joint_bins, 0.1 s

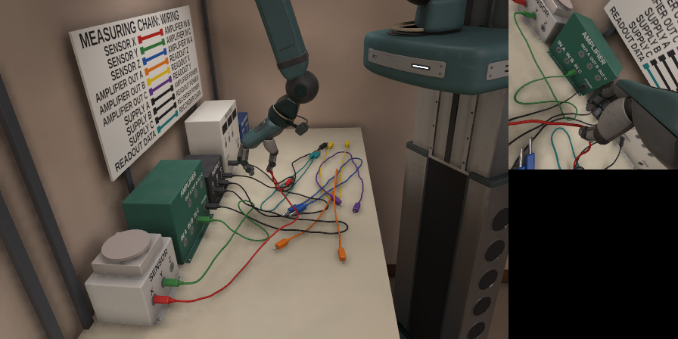R joints 33 59 137 -54 -13, 366 -194 133, -5 -13 -99, 92 -39 0, 30, tips 15 24 124, 24 69 125, 6 70 125. Torso joints 848. Base. Camera 659 647 567, -28 -85 -44, -93 35 -9

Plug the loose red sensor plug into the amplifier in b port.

128 128 128 128 128 60 128 129 128 128 128 128 128 127 128 128 128 128 128
